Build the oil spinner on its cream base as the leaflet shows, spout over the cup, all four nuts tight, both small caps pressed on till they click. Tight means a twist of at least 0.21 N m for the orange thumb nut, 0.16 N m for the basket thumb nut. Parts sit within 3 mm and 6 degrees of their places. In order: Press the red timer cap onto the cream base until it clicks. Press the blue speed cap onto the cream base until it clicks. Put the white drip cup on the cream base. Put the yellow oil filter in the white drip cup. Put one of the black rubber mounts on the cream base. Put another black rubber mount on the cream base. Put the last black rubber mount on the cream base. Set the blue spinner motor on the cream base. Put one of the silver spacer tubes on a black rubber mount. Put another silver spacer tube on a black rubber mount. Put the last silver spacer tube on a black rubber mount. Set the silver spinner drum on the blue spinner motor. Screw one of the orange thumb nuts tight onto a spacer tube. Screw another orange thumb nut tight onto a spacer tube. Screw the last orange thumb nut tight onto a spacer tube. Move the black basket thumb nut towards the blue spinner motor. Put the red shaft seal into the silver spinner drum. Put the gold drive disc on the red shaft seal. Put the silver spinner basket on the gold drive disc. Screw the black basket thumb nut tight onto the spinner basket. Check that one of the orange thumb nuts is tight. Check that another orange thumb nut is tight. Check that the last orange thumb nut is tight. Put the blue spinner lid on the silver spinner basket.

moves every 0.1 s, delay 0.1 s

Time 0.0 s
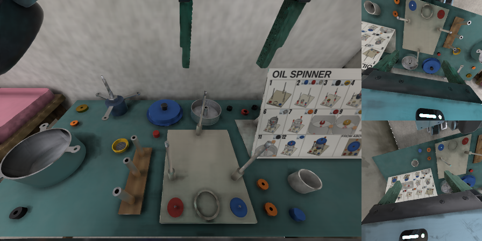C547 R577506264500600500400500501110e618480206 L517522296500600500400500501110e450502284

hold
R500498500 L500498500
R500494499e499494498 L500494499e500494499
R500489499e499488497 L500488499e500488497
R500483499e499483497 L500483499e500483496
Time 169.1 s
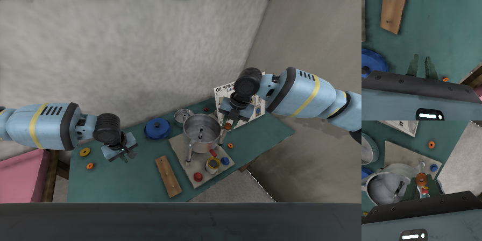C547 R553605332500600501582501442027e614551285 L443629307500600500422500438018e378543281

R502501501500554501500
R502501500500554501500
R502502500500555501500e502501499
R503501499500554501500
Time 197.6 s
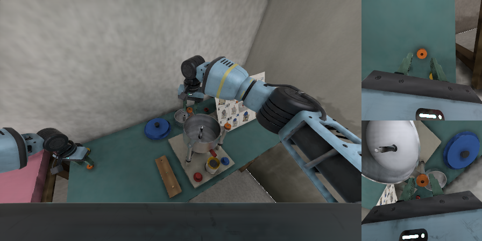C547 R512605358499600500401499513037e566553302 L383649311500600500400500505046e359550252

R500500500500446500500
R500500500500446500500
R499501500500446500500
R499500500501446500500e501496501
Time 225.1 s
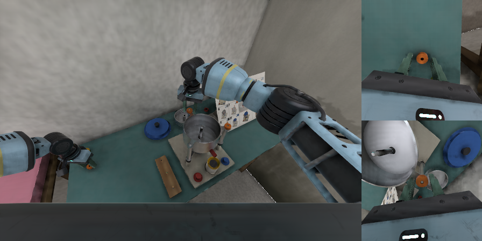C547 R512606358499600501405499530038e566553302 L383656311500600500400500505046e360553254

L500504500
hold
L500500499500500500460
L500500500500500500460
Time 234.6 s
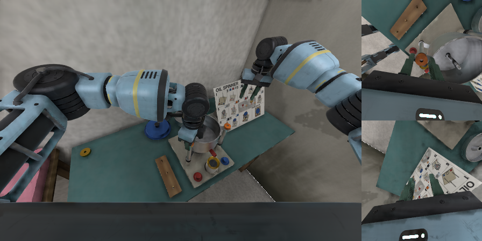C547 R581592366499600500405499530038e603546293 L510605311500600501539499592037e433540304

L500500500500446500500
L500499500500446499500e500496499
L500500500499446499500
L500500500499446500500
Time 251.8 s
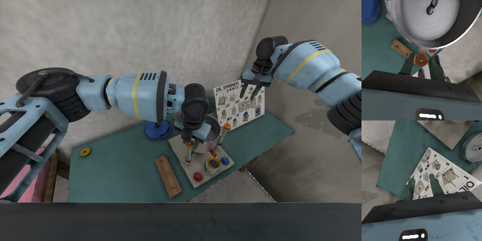C547 R581591366499600501405499530038e603546292 L510606310501600501589499454038e433542304

L500500500500446500500e501498500
L500500500499446500500
L500500500499446500500e501497500
L500500500500446500500
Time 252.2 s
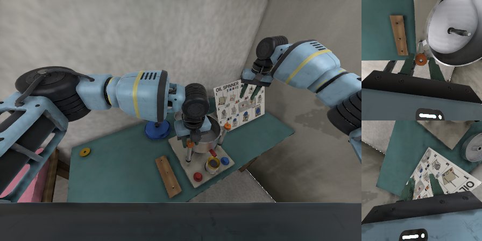C547 R581591366499600501405499530038e603546292 L510606310500600500594499534038e433541304

L500500500500446500500
L500500500500446500500e500497500
L500500501500446500500
L500500500500446500500
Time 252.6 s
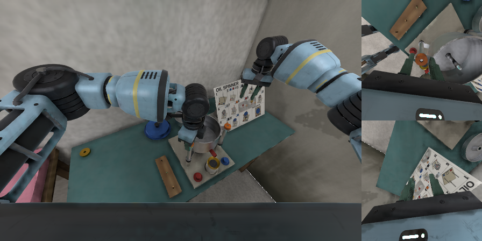C547 R581591366499600501405499530038e603546292 L510606310500600501539499592038e433540304

L500500500499446499500e500497499
L500500500499446499500
L500499500500446500500
L499501499500446500500e501497500
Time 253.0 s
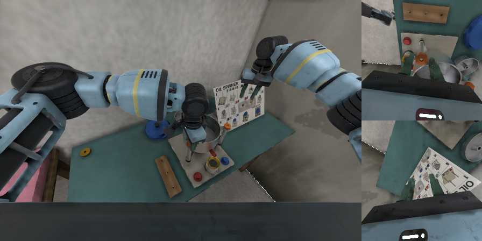C547 R581592367499600501405499530038e603546293 L510606311501600500459500591038e433539304

L500500500500446500500
L500500500499446500500
L501500500499446499500e501496500
L500500500500446499500
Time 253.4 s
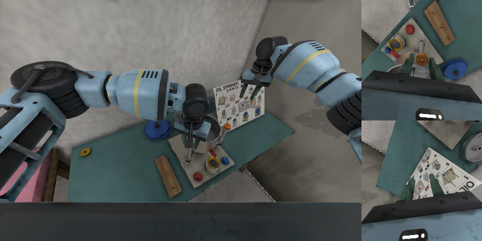C547 R581592366499600501405499530038e603546293 L510606311500600500405500532038e434538304

L500500500500446500500
L500500500500446500500e501496500
L500500500500446500500
L500500500499446500500e501495499
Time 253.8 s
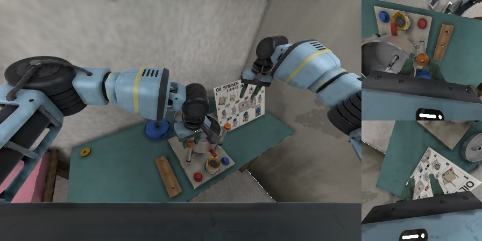C547 R581591366499600500405499530038e603546292 L510606311501600500412501452038e434536304

L500499500500446499500
L500500500500454500462
L499501500500492500500
L500500500500532500500e499500500
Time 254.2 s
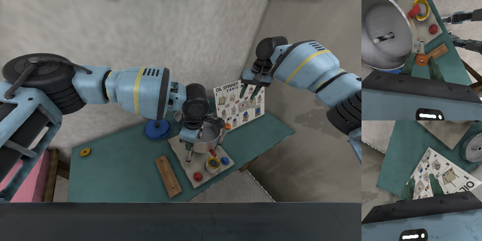C547 R581592366499600500405499530038e603546293 L509606311500600500462500408029e434535304

L500499501500551500500
L500499501501555500500
L500499501501555500500
L500499502500554500500e500502501
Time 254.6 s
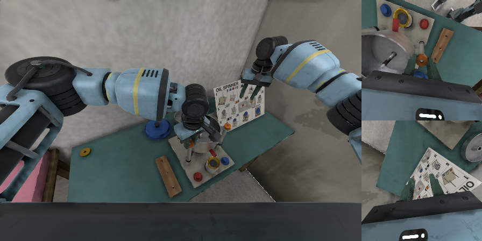C547 R581592366499600501405499530038e603546293 L509606311500600500409500458027e434536304

L501499502501554500500
L501500502501554500500
L501500502501554500500e500501500
L501500502501554500500
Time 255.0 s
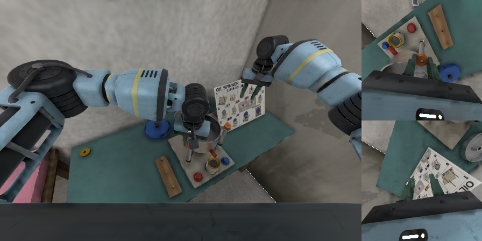C547 R581591366499600501405499530038e603546292 L510606310500600500407500538027e434538304

L502500502501554500500
L502500502501554500500e500502500
L502500502501554500500
L502500502501554500500
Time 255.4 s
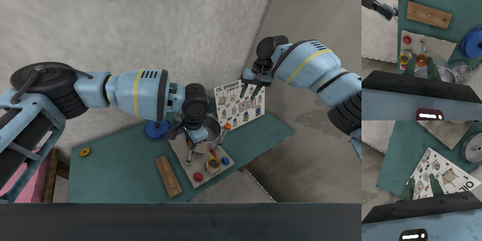C547 R581591366499600501405499530038e603546292 L510606310500600500464500593027e434539304

L502500502501554499500e500501500
L502500502501554499500
L502500501501554499500
L502499501501554499500e500501500
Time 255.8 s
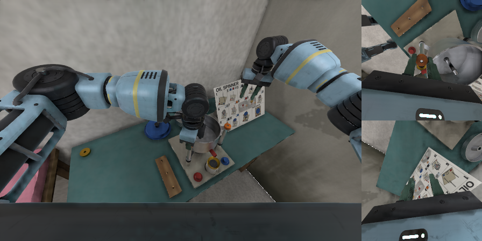C547 R581591366499600501405499530038e603546293 L510606310500600500544500590027e433540304

L502499501501555499500
L502499500501555499500
L502499500501554499500e500500500
L502499500501554499500
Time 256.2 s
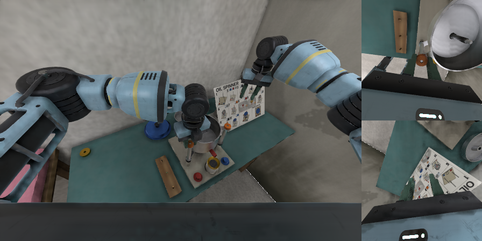C547 R581591366499600500405499530038e603546292 L510606310500600500596500528027e433541304

L502500500501554499500
L502500500500554499500e500501500
L502500500500554499500
L501500500500553499500
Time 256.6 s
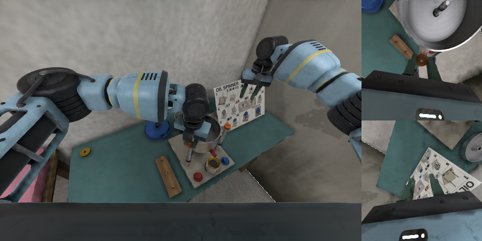C547 R581591366499600501405499530038e603546293 L510606310500600500587500450027e433542305

L501500500500541499500
L500500500500483500500e501498500
hold
hold
